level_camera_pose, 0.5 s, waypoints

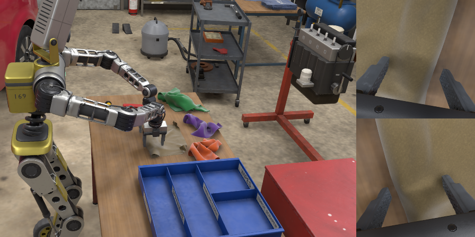R -39 1104 1706, -3 99 13, 97 -1 23, 78. L -69 1102 1830, 3 99 -14, -97 0 -23, 78. Base. Camera 1130, 4 49 87, 100 -7 0
R490776676497599513597499523078 L483776708503599486403500477078 B500500500

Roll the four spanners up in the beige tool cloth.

R490779676497599513597499523078 L482779708
